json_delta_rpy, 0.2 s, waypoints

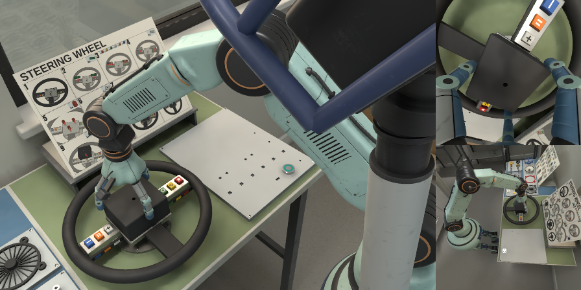R 496 194 101, 0 0 -100, 100 -8 0, 128, tips 0 -66 148, 65 37 148, -66 37 147. Base. Camera -85 494 823, 51 -53 -68, -75 -66 -5

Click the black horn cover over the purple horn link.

{"arm": {"position": {"x": 0.1, "y": 0.0, "z": 1.3}, "rotation": {"roll": 0.1, "pitch": 0.1, "yaw": 0.0}, "grip": 0.89, "thumb": {"thumb_x": 0.0, "thumb_y": -1.2, "thumb_z": 0.2}, "index": {"index_x": 1.0, "index_y": 0.5, "index_z": 0.5}, "middle": {"middle_x": -1.1, "middle_y": 0.4, "middle_z": 0.5}}, "base": {"forward": 0.0, "left": -0.1, "turn_left": 0.0}}
